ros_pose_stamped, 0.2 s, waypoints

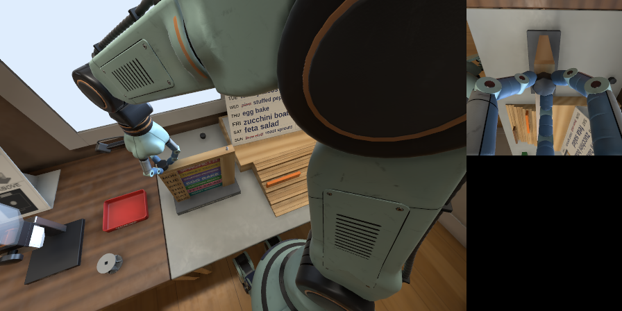R 365 243 273, 1 0 -100, 82 -57 0, 23, tips 0 -20 145, 17 8 145, -16 12 145. Base. Camera 40 179 692, 52 -25 -82, -43 -90 0
pose: {position: {x: 0.3651, y: 0.2434, z: 0.2727}, orientation: {x: 0.885, y: 0.465, z: 0.003, w: 0.001}}
gripper: {position: 0.0230}
thumb: {thumb_x: 0.0000, thumb_y: -0.0195, thumb_z: 0.1454}
index: {index_x: 0.0171, index_y: 0.0084, index_z: 0.1449}
middle: {middle_x: -0.0155, middle_y: 0.0124, middle_z: 0.1450}
base: {forward: 0.0000, left: 0.0000, turn_left: 0.000}

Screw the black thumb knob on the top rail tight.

pose: {position: {x: 0.3632, y: 0.2422, z: 0.2737}, orientation: {x: 0.965, y: 0.261, z: 0.005, w: 0.000}}
gripper: {position: 0.0079}
thumb: {thumb_x: 0.0000, thumb_y: -0.0069, thumb_z: 0.1395}
index: {index_x: 0.0014, index_y: 0.0013, index_z: 0.1368}
middle: {middle_x: -0.0022, middle_y: -0.0031, middle_z: 0.1352}
